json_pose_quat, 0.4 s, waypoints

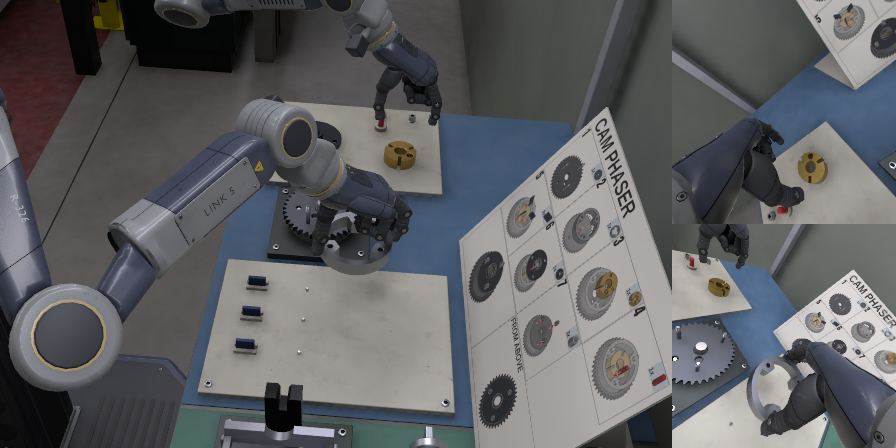R 501 -79 104, 0 -1 -100, 90 43 0, 91, tips 15 -7 124, 24 100 125, 6 100 125, -10 43 56, -22 42 51. L 573 238 82, 0 0 -100, -100 5 0, 48, tips 15 -4 125, 15 -90 126, 6 -44 75, -10 -40 66, -21 -39 59. Base. Camera 487 -793 802, -1 73 -69, 100 6 4
{"right": {"position": [0.501, -0.079, 0.104], "rotation": [0.002, 0.535, 0.845, -0.002], "gripper": 0.091, "thumb": [0.015, -0.007, 0.124], "index": [0.024, 0.100, 0.125], "middle": [0.006, 0.100, 0.125], "ring": [-0.010, 0.043, 0.056], "little": [-0.022, 0.042, 0.051]}, "left": {"position": [0.573, 0.238, 0.082], "rotation": [0.001, 0.690, -0.724, 0.001], "gripper": 0.048, "thumb": [0.015, -0.004, 0.125], "index": [0.015, -0.090, 0.126], "middle": [0.006, -0.044, 0.075], "ring": [-0.010, -0.040, 0.066], "little": [-0.021, -0.039, 0.059]}, "base": [0.000, 0.000, 0.000]}

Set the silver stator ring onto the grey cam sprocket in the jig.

{"right": {"position": [0.453, 0.045, 0.100], "rotation": [0.002, 0.311, 0.950, -0.001], "gripper": 0.077, "thumb": [0.017, 0.035, 0.124], "index": [0.022, 0.078, 0.127], "middle": [0.006, 0.080, 0.124], "ring": [-0.010, 0.042, 0.056], "little": [-0.021, 0.041, 0.052]}}
